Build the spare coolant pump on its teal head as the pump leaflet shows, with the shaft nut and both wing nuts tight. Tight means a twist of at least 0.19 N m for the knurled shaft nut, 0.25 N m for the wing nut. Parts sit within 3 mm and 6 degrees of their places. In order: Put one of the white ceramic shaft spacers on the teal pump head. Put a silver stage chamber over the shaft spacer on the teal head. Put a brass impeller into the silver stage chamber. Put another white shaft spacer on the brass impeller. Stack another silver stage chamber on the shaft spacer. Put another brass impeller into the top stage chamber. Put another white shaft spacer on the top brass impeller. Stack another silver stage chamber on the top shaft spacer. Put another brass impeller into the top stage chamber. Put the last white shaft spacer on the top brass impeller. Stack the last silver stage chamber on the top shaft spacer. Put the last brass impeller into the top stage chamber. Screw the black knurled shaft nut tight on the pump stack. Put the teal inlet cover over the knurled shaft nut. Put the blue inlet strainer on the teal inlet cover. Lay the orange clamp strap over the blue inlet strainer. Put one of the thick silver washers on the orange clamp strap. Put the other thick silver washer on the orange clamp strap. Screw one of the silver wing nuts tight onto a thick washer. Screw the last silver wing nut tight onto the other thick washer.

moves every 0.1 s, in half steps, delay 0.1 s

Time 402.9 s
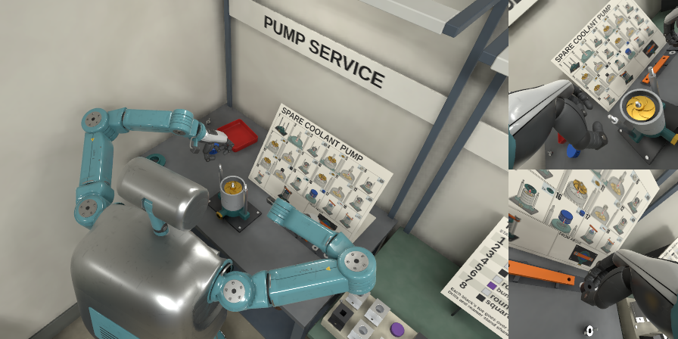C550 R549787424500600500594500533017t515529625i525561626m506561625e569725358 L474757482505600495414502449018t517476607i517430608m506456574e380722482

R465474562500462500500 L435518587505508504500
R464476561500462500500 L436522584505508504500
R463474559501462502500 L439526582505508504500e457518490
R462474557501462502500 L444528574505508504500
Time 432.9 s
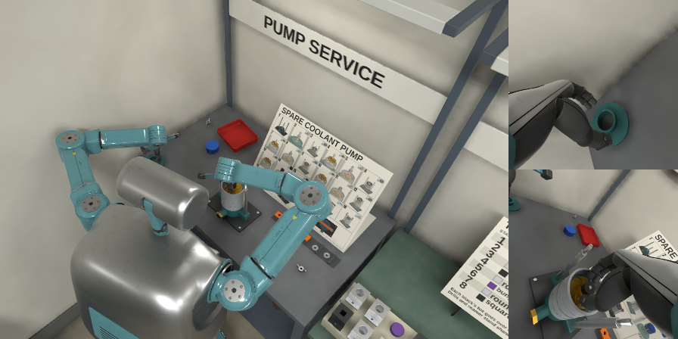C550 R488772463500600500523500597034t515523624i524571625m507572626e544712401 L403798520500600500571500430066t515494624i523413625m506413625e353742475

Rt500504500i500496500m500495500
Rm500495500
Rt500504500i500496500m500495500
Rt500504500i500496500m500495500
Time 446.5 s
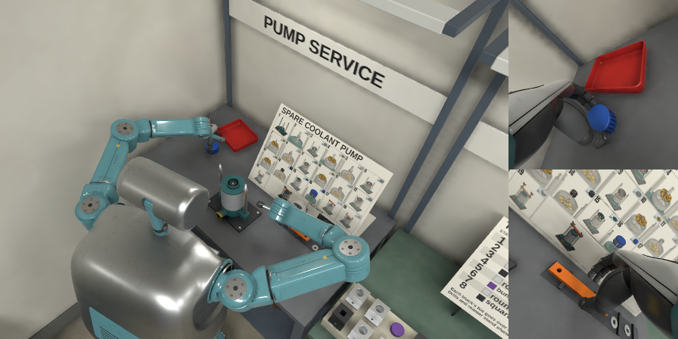C550 R542800442500600500570500571042t514518624i524575625m506575625e568729368 L463803541500600500487500401057t516490624i524419625m506417625e395737485

Lt500496500i500499500m500505500
Lt500501500m500505500
Lt500499500i500501500m500501500
Lt500494500i500504500m500502499
Lt500487499i500507500m500504499
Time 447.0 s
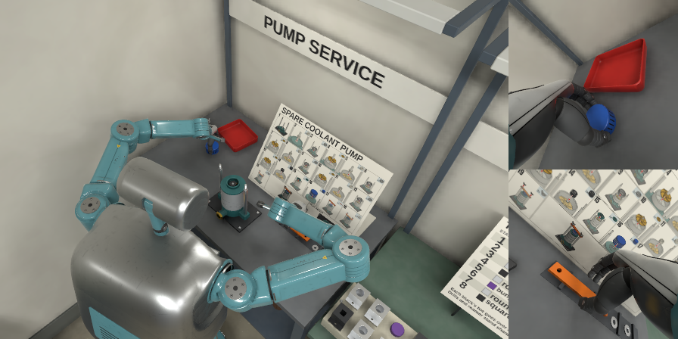C550 R542799442500600500570500571042t514518624i524575625m506575625e568729368 L463804541500600500487500401053t516489624i524421625m506421626e395738485

L500498500t500486499i499506500m500506499
L500492500
L502480499t501486498i499508499m500508498
L502464499
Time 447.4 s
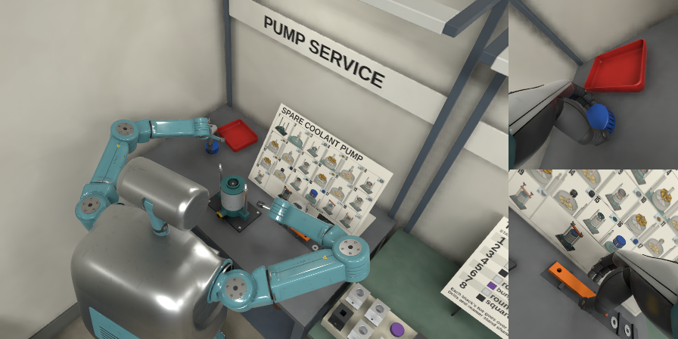C550 R542800442500600500570500571042t514518624i524575625m506575625e568729368 L463803541500600500487500401050t515486625i524422626m506421625e395737485

L505442493502506499500e492466498
L510426485503510501500
L516422472500514500500
L525426460498518501500
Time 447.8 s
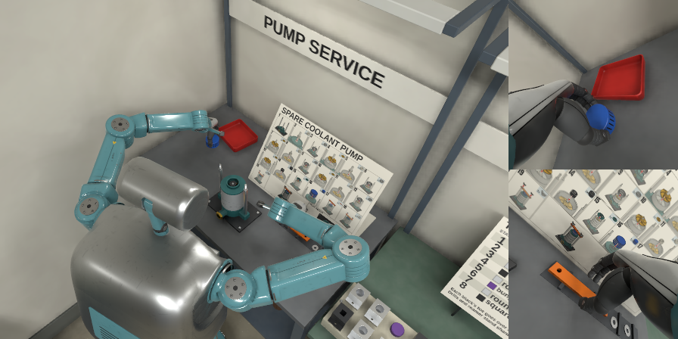C550 R542799442500600500570500571042t514518624i524575625m506575625e568729368 L464790538500600501482501402049t515486624i524423625m506422625e393731484

L534432448498520501500
L542438436500520500500e507460492
L549444425500522500500
L553450416500522500500
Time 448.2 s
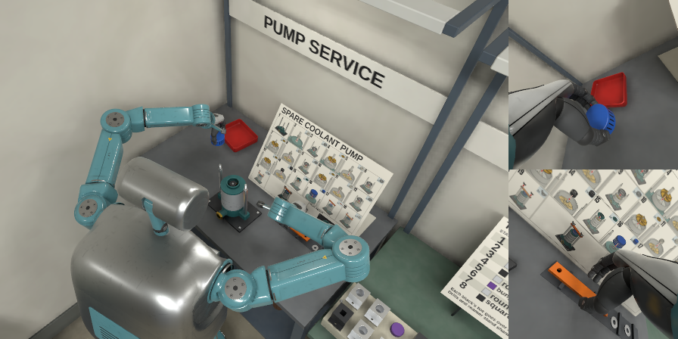C550 R542800442500600500570500571042t514518624i524575625m506575625e568729368 L472777526500600501468501405049t515486624i524423625m506422625e393724483

L552454410500524500500
L548454407498524501500
L541454404498524501500e518468487
L536454403500522500500e517464485
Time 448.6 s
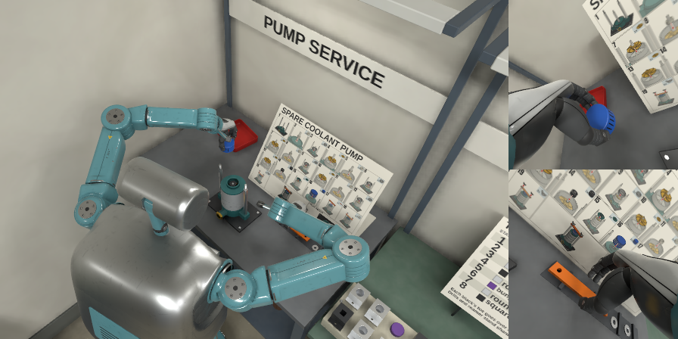C550 R542799442500600500570500571042t514518624i524575625m506575625e568729368 L482767507500600501452500412049t515486624i524423625m506422625e396718481

L528452401500522500500e510466485
L520450400497524499500e508470486
L512454401498524501500e505470485
L506456399500522500500e503468485
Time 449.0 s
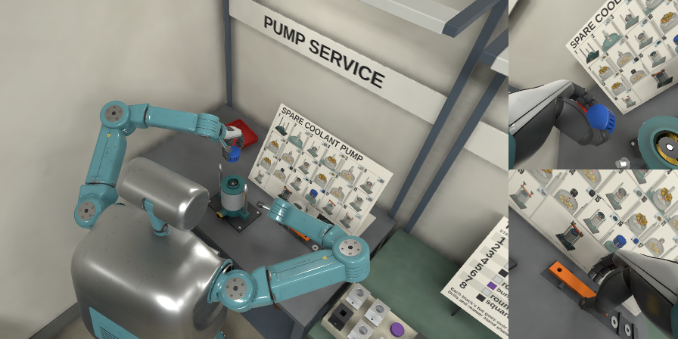C550 R543800442500600500570500571042t514518624i524575625m506575625e568730368 L488757486500600500438501421049t515486624i524423625m506422625e399711478

L501472407500520500500e504474486
L500492421498518501500e507486492
L501520439498516501500e508498498
L502540455498514501500
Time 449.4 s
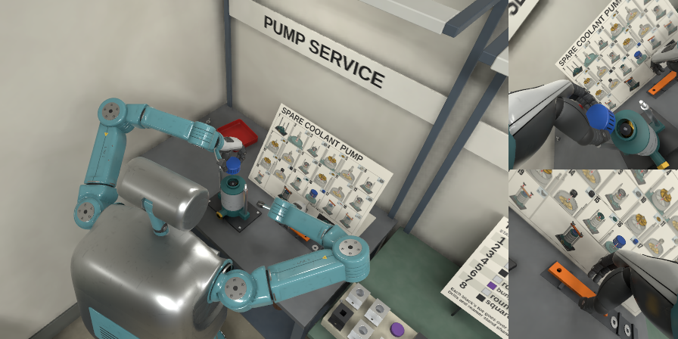C550 R542800442500600500570500571042t514518624i524575625m506575625e568729368 L488753468500600501428501431049t515486624i524423625m506422625e400705475

L499546475497510499500
L498538489
L499522498
hold
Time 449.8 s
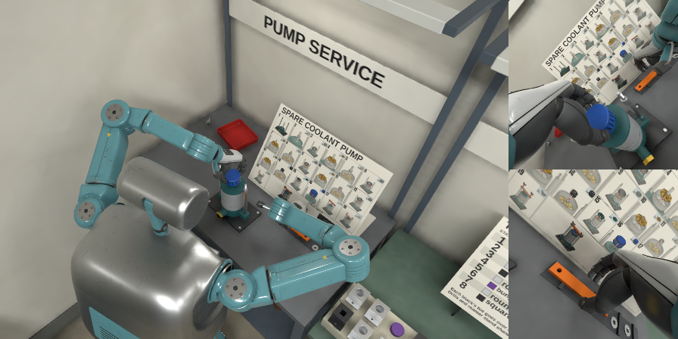C550 R542800442500600500570500571042t514518624i524575625m506575625e568729368 L488761463500600500424500435049t515486624i524423625m506422625e401708476

hold
L500500500
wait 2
R500512500t501504500i500496500m500496500 L503504501t501481497i499510498m500509498
R499524503 L503508501496500498500t501480497m500510498
R499532503t500504500i500496500m500496500 L503514501t501479497
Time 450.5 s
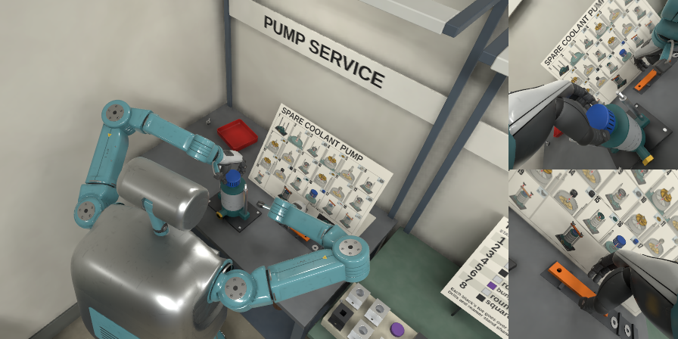C550 R542800442500600500570500571040t515519624i524575625m506574625e568730369 L488762463500600500424500435049t515486624i524423625m506422625e401709477

R501530502t500503500i500496500m500496500 L501516502
R502520499i500496500m500496500 L500518500
Rt500503500i500496500m500496500 L500516500
Ri500496500m500496500 L500510500
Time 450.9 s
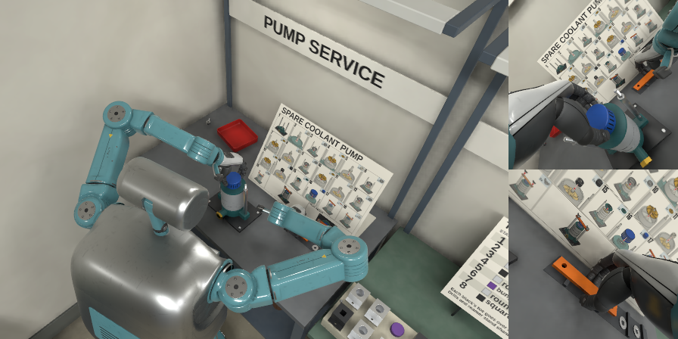C550 R543806442500600500570500571030t515523624i524569625m506569625e568733370 L488765463501600498424500435049t515486624i524423625m506422625e401711478

Rt500503500i500496500m500496500
Rt500503500i500496500m500496500
Ri500496500m500496500
Rt500500501i500495500m500495500
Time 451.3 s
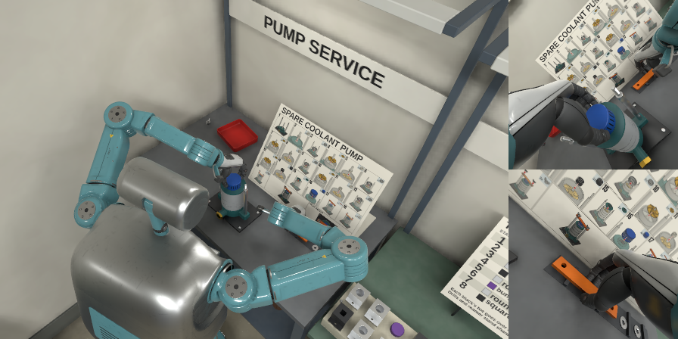C550 R543806442500600500570500571023t515526624i524564625m506564625e568733370 L488766463501600498424500435049t515486624i524423625m506422625e401712478

Rt500503499i500499499m500499499
Rt501512497i499497498m500497498
Rt502520495i499494498m500494497
Rt502518495i499492498m499492497
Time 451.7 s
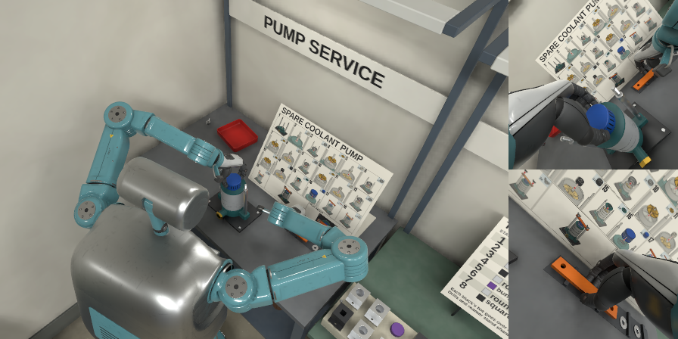C550 R543806442500600500570500571021t515527624i524563625m506563625e568733370 L488766463501600498424500435049t515486624i524423625m506422625e401712478

Rt501518495i499490498m499491497
Ri498489497m499490496
Lt501489499i499505499m500505499
L500500500500498500500t500499500i500501500m500501500
Lt500501500i500499500m500499500
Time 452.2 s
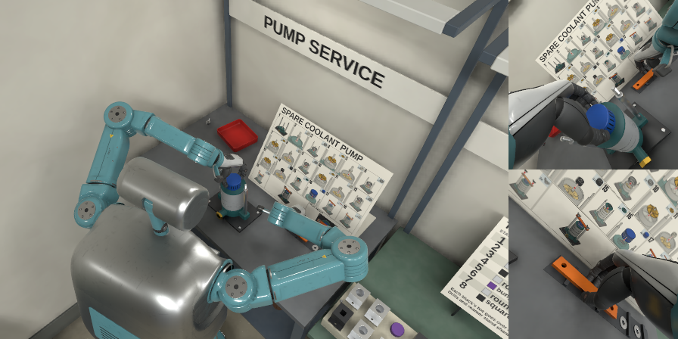C550 R543806442500600500570500571019t515529624i523562625m506562625e568733370 L488766463501600498424500435049t515486624i524423625m506422625e401712478

L500500500500500500500t500501500i500498500m500498500
R500498500 L500494500500502500500t500501500i500498500m500498500
R500496500 L500480500t500502500i500497500m500497500
R500488500 L498460504t500507500i500492500m500493500
